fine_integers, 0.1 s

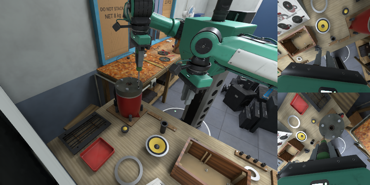R 583 50 366, 1 0 -100, -17 -99 0, 29. L 502 284 298, 0 0 -100, -22 -98 0, 15. Base. Camera 837 516 602, -39 -69 -61, -88 46 4
58260,5040,36587,31302,-2666,90,2896,50162,28368,29766,31210,-3485,4,1543,0,0,0

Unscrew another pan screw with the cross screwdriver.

58298,5119,36344,31084,4306,-43,0,50179,28369,29716,31210,-3486,-6,1543,4,-7,-3
